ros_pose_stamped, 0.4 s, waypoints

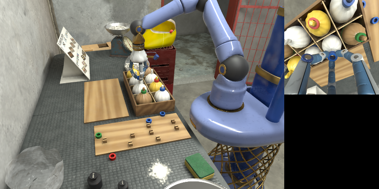R 403 -274 145, -1 3 -100, 85 52 1, 20, tips 0 -16 146, 18 10 146, -15 9 146. Base. Camera 591 661 632, -18 -83 -53, -98 22 -1
pose: {position: {x: 0.4026, y: -0.2737, z: 0.1452}, orientation: {x: -0.490, y: -0.872, z: -0.010, w: 0.010}}
gripper: {position: 0.0199}
thumb: {thumb_x: 0.0000, thumb_y: -0.0161, thumb_z: 0.1462}
index: {index_x: 0.0177, index_y: 0.0098, index_z: 0.1461}
middle: {middle_x: -0.0149, middle_y: 0.0092, middle_z: 0.1456}
base: {forward: 0.0000, left: 0.0000, turn_left: 0.000}

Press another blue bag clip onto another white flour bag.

pose: {position: {x: 0.4026, y: -0.2731, z: 0.1225}, orientation: {x: -0.490, y: -0.872, z: -0.010, w: 0.009}}
gripper: {position: 0.0049}
thumb: {thumb_x: 0.0000, thumb_y: -0.0056, thumb_z: 0.1413}
index: {index_x: 0.0023, index_y: 0.0010, index_z: 0.1381}
middle: {middle_x: -0.0022, middle_y: 0.0031, middle_z: 0.1391}
base: {forward: 0.0000, left: 0.0001, turn_left: 0.000}
